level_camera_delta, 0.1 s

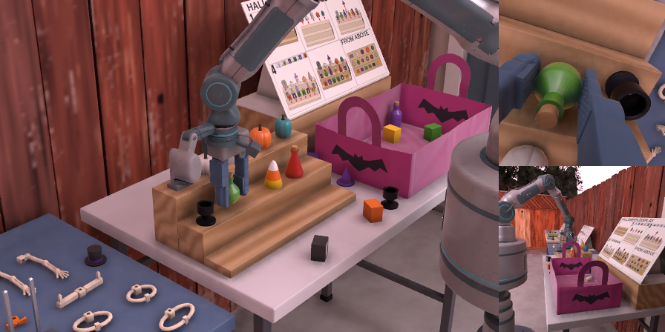R -58 753 1403, 0 100 0, -67 0 -74, 42. Base. Camera 861, 0 43 90, 100 1 0

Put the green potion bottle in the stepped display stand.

R500513500500500500491 B500500500
